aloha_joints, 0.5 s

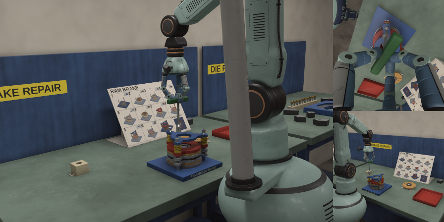R joints -2 -11 127 0 58 10, 303 10 281, 0 0 -100, 99 -14 0, 10, tips 0 -21 145, 6 7 141, -6 7 141. Torso joints 307. Base. Camera -452 895 491, 66 -72 -21, -74 -67 -3
[-0.032, -0.189, 2.215, 0.000, 1.021, 0.174, 0.07, 0.000, -0.021, 0.145, 0.006, 0.007, 0.141, -0.006, 0.007, 0.141, 0.307, 0.000, 0.000, 0.000]

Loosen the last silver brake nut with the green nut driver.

[-0.076, -0.171, 2.244, -0.021, 0.977, 0.227, 0.12, 0.000, 0.014, 0.121, -0.003, -0.018, 0.128, 0.002, -0.018, 0.127, 0.307, 0.000, 0.000, 0.000]
